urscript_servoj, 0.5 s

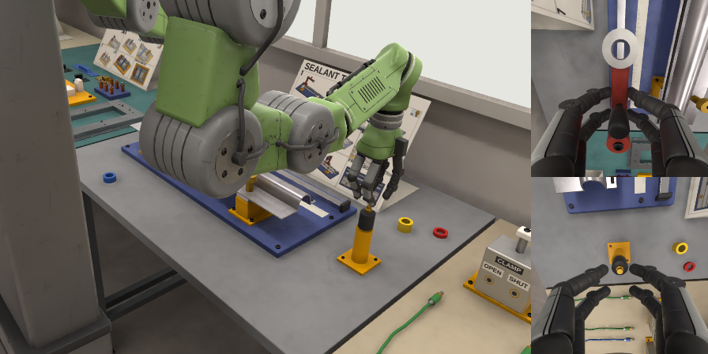R joints -11 -15 79 37 44 -126 54, 504 -118 176, -1 0 -100, 100 1 -1, 28, tips 18 -22 147, 18 22 147, -18 22 147, -18 -22 147. L joints 33 50 5 42 140 119 110, 583 525 185, 1 1 -100, -100 -5 -1, 17, tips 18 16 147, 18 -17 147, -18 -17 147, -18 16 147. Torso joints 845. Base. Camera -244 -629 693, 58 65 -49, 76 -65 5
servoj([-0.1834, -0.2582, 1.3761, 0.6380, 0.7754, -2.1961, 0.9494]) # right
rq_move(198) # right
set_thumb([0.018, -0.022, 0.147]) # right
set_index([0.018, 0.022, 0.147]) # right
set_middle([-0.018, 0.022, 0.147]) # right
set_ring([-0.018, -0.022, 0.147]) # right
servoj([0.5777, 0.8768, 0.0864, 0.7292, 2.4419, 2.0703, 1.9126]) # left
rq_move(222) # left
set_thumb([0.018, 0.016, 0.147]) # left
set_index([0.018, -0.017, 0.147]) # left
set_middle([-0.018, -0.017, 0.147]) # left
set_ring([-0.018, 0.016, 0.147]) # left
set_torso([0.845])
set_base([0.000, 0.000, 0.0000])

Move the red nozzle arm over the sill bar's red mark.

servoj([-0.1800, -0.2603, 1.3767, 0.6398, 0.7766, -2.1962, 0.9462]) # right
servoj([0.5512, 0.8110, 0.1327, 0.7921, 2.4044, 2.1336, 1.9031]) # left
rq_move(254) # left
set_thumb([0.018, -0.011, 0.133]) # left
set_index([0.018, 0.020, 0.127]) # left
set_middle([-0.018, 0.018, 0.127]) # left
set_ring([-0.018, -0.018, 0.127]) # left
set_base([0.000, 0.000, -0.0002])
